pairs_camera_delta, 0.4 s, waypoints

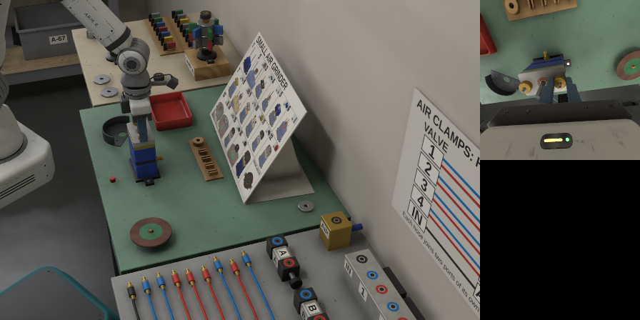R -250 -68 1676, 0 79 62, 25 60 -76, 24. Base. Camera 1128, 1 -79 -62

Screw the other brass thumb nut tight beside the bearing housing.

position x=+0 y=+0 z=-1 rotation rx=+0.0 ry=-0.1 rz=-0.1 grip=+15 | base forward=+0 left=+0 turn_left=+0.0
